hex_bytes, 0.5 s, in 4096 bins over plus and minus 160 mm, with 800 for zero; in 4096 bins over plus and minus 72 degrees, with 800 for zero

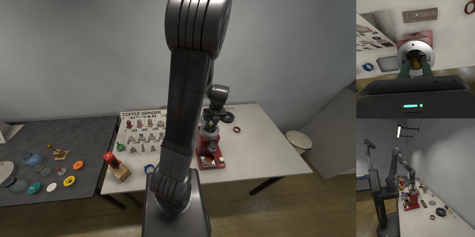R 185 561 471, 0 100 1, 100 0 4, 30. Base. Camera 816, 0 72 69, 100 0 0

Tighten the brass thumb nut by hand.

8017FE8057F47FA185BA0800800800
